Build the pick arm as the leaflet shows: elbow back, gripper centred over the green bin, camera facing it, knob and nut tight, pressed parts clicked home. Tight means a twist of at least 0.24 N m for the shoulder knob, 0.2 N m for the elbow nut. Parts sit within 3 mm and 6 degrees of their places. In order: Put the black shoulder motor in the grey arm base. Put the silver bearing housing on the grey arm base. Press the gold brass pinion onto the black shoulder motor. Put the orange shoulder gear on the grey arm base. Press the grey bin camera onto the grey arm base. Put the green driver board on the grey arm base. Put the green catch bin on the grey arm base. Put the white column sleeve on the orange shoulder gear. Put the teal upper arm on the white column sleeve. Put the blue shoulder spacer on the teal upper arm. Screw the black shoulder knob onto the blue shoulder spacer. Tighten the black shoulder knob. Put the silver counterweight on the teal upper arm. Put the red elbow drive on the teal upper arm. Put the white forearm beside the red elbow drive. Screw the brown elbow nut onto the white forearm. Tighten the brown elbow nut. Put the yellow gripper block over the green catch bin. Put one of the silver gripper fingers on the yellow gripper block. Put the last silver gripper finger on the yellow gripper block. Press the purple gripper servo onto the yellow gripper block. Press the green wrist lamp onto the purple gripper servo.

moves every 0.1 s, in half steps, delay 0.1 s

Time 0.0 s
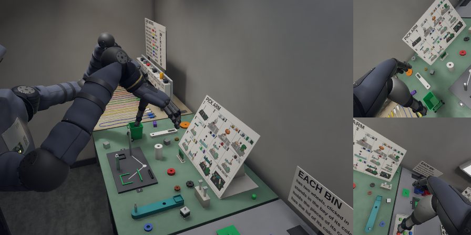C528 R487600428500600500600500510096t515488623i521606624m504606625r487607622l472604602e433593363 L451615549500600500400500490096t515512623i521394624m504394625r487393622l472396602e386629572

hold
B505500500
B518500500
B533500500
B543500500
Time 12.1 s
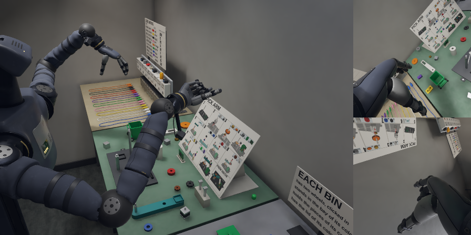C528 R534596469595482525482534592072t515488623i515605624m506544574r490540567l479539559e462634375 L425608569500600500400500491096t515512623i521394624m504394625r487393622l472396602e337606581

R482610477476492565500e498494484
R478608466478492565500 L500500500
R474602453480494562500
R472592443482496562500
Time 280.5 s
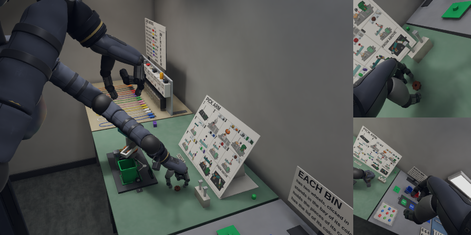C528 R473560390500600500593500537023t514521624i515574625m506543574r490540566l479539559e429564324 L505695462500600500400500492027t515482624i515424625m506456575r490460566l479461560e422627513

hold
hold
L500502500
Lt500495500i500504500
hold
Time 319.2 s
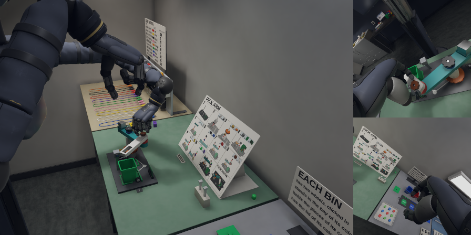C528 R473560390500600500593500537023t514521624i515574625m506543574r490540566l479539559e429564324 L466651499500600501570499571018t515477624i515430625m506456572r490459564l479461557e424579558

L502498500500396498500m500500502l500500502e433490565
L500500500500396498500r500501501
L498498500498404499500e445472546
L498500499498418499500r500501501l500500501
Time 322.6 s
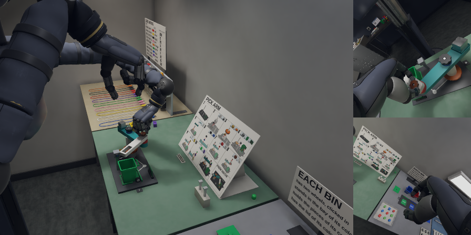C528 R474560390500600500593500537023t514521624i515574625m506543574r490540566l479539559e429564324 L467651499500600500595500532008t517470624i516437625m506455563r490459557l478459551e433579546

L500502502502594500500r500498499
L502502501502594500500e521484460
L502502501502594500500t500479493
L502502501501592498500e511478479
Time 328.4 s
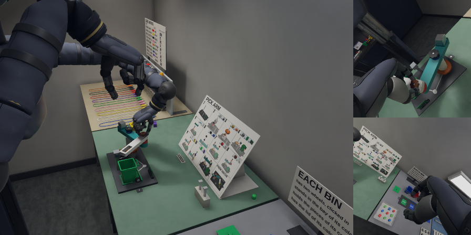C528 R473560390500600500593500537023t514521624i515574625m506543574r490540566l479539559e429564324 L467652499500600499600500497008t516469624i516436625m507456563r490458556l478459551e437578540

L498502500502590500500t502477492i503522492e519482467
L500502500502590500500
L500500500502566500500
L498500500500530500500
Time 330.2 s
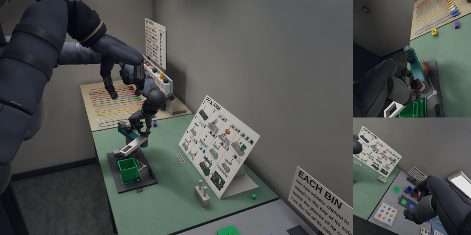C528 R473560390500600500593500537023t514521624i515574625m506543574r490540566l479539559e430564324 L467652499500600500581500442017t516476624i515431625m507456568r490459559l478460553e439575536

L500498502500410500500t499500500m499500505r501502504
L499500502500410500500m500501504l501500504e482512535
L500498502500410500500m500500502r500500502l500500502
L500498502500410500500r500500502
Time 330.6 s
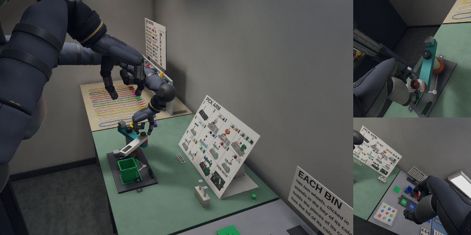C528 R473560390500600500593500537023t514521624i515574625m506543574r490540566l479539559e429564324 L467651499500600501600500506018t515477624i515429625m506457573r491461564l479461559e435578544

L500498500500412498500l500500501e460508559
L500498500500412498500r500499501e455500562
L498498500498410500500r499499501
L498498500498410500500e447496562
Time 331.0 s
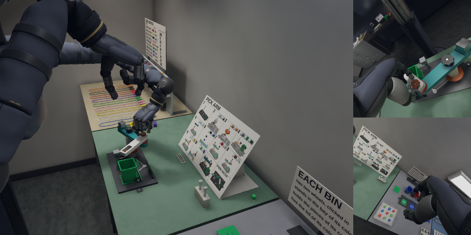C528 R473560390500600500593500537023t514521624i515574625m506543574r490540566l479539559e429564324 L467651499499600501568500574018t515477624i515429625m506457574r490460565l479461560e426580556

L498498500500410498500
L498500500500410498500
L498506500500412498500e446484548
L498506500500434498500
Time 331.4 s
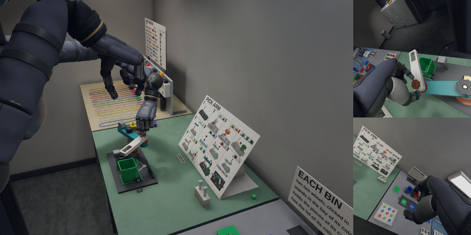C528 R473560390500600500593500537023t514521624i515574625m506543574r490540566l479539559e429564324 L467651499499600501514499599018t515477624i515429625m506457574r490460566l478461560e414577568

L500500498498470499500
L500500498
hold
hold
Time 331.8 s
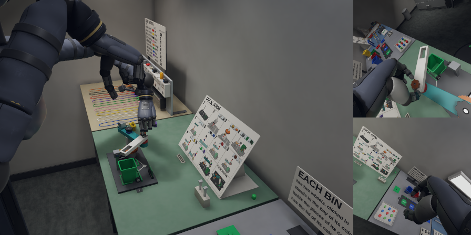C528 R473560390500600500593500537023t514521624i515574625m506543574r490540566l479539559e429564324 L467651499500600500492500600018t515477624i515429625m506457574r490460566l478461560e411576570

hold
hold
L499500502
L499502502
hold
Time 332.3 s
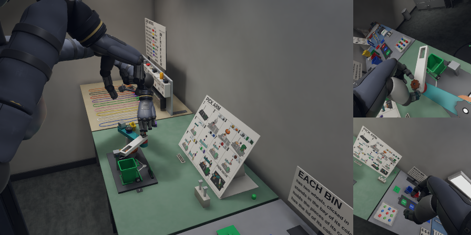C528 R473560390500600500593500537023t514521624i515574625m506543574r490540566l479539559e430564324 L467651499500600500493500600018t515477624i515429625m506457574r490460566l478461560e411576570

hold
hold
L498498499502494500500
L497498497502488500500
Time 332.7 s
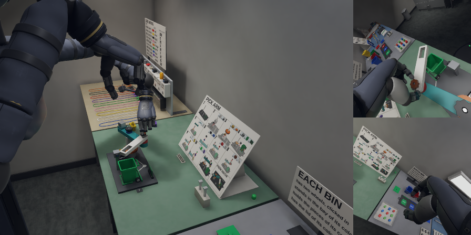C528 R473560390500600500593500537023t514521624i515574625m506543574r490540566l479539559e430564324 L467651499500600500491500600018t515477624i515429625m506457574r490460566l478461560e411576571

L499500496500490500500
L500500498
hold
hold
hold
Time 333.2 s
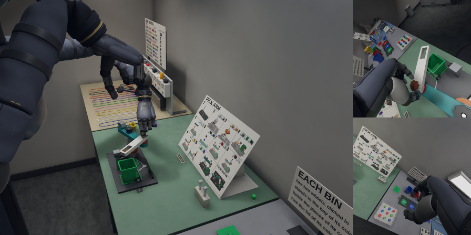C528 R473560390500600500593500537023t514521624i515574625m506543574r490540566l479539559e429564324 L467651499500600500487500599018t515477624i515429625m506457574r490460566l478461560e410576571

hold
hold
L502500501
hold
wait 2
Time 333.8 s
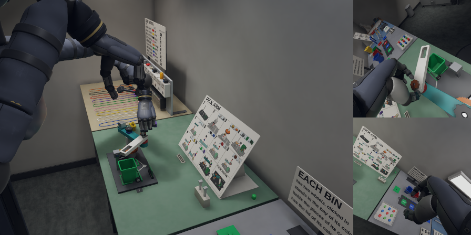C528 R473560390500600500593500537023t514521624i515574625m506543574r490540566l479539559e429564324 L467651499500600500487500599018t515477624i515429625m506457574r490460566l478461560e410576571

Lt500496500i500503500
hold
Lt500496500
Lt500496500i500503500
Li500503500
Lt500499500i500503500
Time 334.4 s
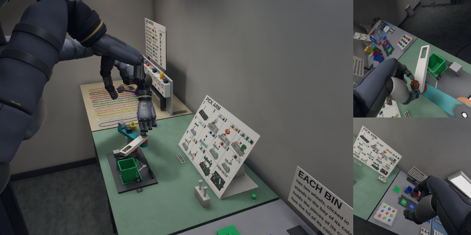C528 R473560390500600500593500537023t514521624i515574625m506543574r490540566l479539559e429564324 L467651499500600500487500599012t515472624i515433625m506457574r490460566l478461560e410576571

Lt500502500i500504500
hold
L500500498500520500500t501492498i501506498
L500500500500556500500t502475492i503521492m500500498r500499498l501500498
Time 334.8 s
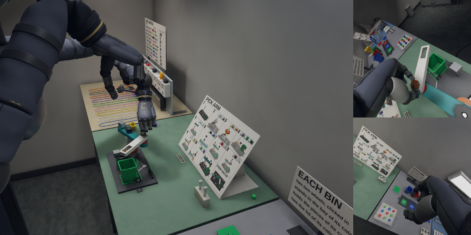C528 R473560390500600500593500537023t514521624i515574625m506543574r490540566l479539559e429564324 L467651499500600500493500600011t515473624i516436625m506457574r490460566l478461560e411576570

L498500500500582500500t504462484i506533484m500500497r500500497l501500497e550512459
L498500500500590500500t504463482i507535482m500500497
L498500499500590500500t504464483m500500497r500500497l501500497
L498500499502590500500t503467485i506532485m500500497r500500497
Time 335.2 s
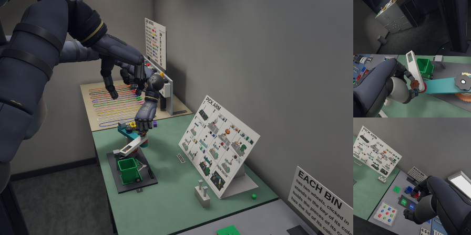C528 R474560390500600500593500537023t514521624i515574625m506543574r490540566l479539559e429564324 L467651499501600500554500584007t516469624i515437624m506456571r490460563l479461557e422580560

L498500499502590500500t503469487i506530487m500500497l501500498e555496438
L498502500502590501500t503472489i505527489m500500497r500500497l500500498
L498502500502592501500t502475491i504523491m500500497l500500498
L498502500502592500500t502479493i504520493m500500497r500499497l500500498e536492444
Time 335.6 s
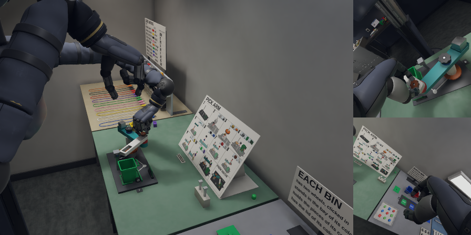C528 R474560390500600500593500537023t514521624i515574625m506543574r490540566l479539559e429564324 L467651499500600500595500530008t515470624i515437625m506456567r490460559l479461554e433580547

L498502500502590500500t501481494i503517494m500500497l500499498
L498502500502590500500t501483495i503515495r500499498e525486457
L498502500500590500500t501483495m500499498r500499498
L498502500500590500500t501482494i502516494r500499499l500499499e514480474
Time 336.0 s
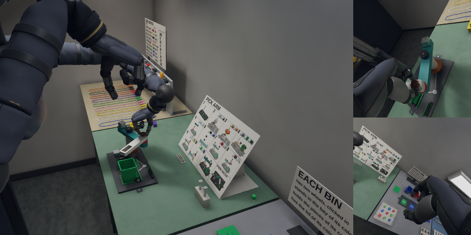C528 R473560390500600500593500537023t514521624i515574625m506543574r490540566l479539559e429564324 L467651499500600499590499456009t515470624i517437625m506456563r490459557l478460552e438577538

L500502500502570500500t501479493i502518493r500499499
L500502500502534500500t501477492i502520492r500498499l500499499
Lt502475491i504522492
Li504523491
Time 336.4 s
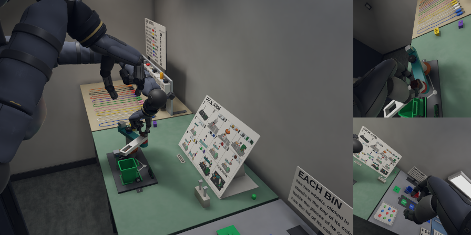C528 R473560390500600500593500537023t514521624i515574625m506543574r490540566l479539559e430564324 L467652499500600500577500436009t515470624i517437625m506455563r490457556l478459551e439574536

hold
Lt501487496i501512496
Lt501500500i501500500
Lt501502500i501498500
Lt501503500i500497500
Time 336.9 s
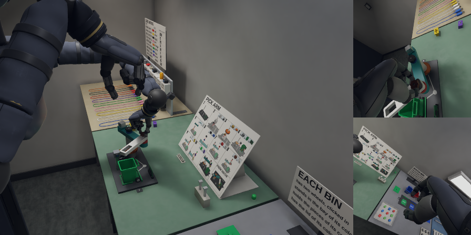C528 R473560390500600500593500537023t514521624i515574625m506543574r490540566l479539559e430564324 L467651499500600500577500436010t515471624i516436625m506455563r490457556l478458551e439574536

Lt500503500i500497500
Lt500503500i500497500
Lt500503500i500499500m500501503r500501502l500501501
Li499499500m500500506r500504504l501503503
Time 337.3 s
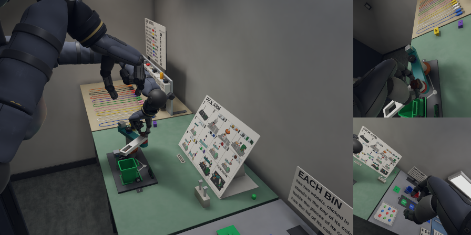C528 R473560390500600500593500537023t514521624i515574625m506543574r490540566l479539559e429564324 L467652499500600500577500436016t516474624i516432625m506455563r490457556l478459551e439575536

L500496500500476500500i499498500m500500506r500501505l501502505
L500492500500436498500t499501500m500500506r500501503
L500494502500406498500m500501505r499499505e486514528
L499498502500398500500l500500502
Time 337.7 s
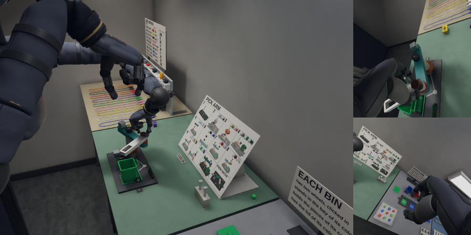C528 R473560390500600500593500537023t514521624i515574625m506543574r490540566l479539559e429564324 L467651498501600500593499464018t515476624i515430625m506456570r490459561l479461556e437577539

L500500502500396500500m500500502e474514545
L499502502498396500500m500500502r500500502l500500502
L499500502498396500500e456506566
L500500500500398500500l501500502
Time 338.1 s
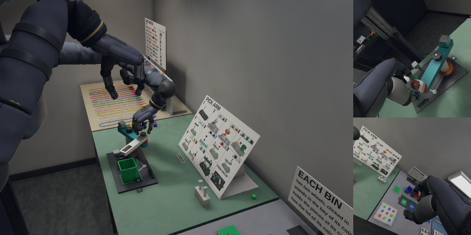C528 R473560390500600500593500537023t514521624i515574625m506543574r490540566l479539559e429564324 L467651499500600501591499541018t515476624i515430625m506457573r490459565l478461558e430579551

L500500500500398500500r500501501e442502569
L498500500498396499500
L499502502498396499500e432488568
L499506502500396498500
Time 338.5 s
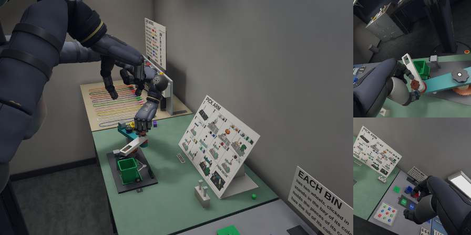C528 R474560390500600500593500537023t514521624i515574625m506543574r490540566l479539559e429564324 L467651499499600501536499593018t515476624i515430625m506457574r490460566l479461559e417578565

L500506498500420498500
L499502496498462499500
L500500498
hold
